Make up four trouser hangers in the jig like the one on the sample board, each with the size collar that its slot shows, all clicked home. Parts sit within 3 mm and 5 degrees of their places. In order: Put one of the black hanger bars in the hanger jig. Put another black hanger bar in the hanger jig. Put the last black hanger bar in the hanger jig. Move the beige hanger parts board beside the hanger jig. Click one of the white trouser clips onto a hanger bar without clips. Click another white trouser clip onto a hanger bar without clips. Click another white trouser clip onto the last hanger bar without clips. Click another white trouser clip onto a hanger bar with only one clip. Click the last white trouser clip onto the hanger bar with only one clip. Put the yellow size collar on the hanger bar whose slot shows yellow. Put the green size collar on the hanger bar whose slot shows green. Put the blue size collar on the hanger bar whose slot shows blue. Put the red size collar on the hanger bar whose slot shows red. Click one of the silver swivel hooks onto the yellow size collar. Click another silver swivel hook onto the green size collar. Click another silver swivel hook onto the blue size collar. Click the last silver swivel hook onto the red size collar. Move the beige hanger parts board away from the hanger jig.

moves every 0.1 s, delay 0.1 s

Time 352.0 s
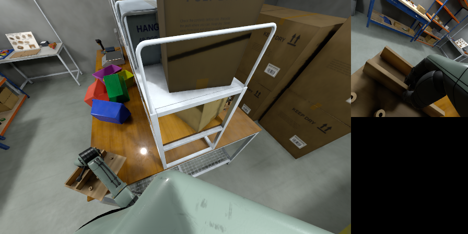C550 R361705318498600503404497527005t520543648i531567649m510567649r487552568e454666255 E431549

R506502517501486500500
R506502516501486500500
R506503514500486499500
R506502515500486499500
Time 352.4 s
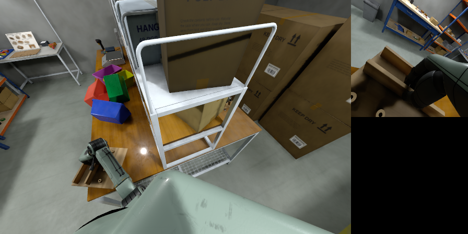C550 R364706325498600504400498504005t520543648i531567649m510567649r487552568e451662262 E431549

R506503515501487500500
R506503514501487500500
R506503514501486500500
R507503515500486500500
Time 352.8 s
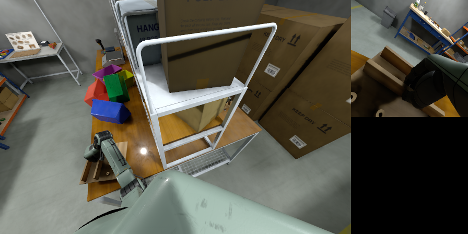C550 R368708333496600505402497483005t520543648i531567649m510567649r487552568e449658271 E431549

R507507516500487499500
R506510517501489499500
R504512511501493500500
R502511504500497500500
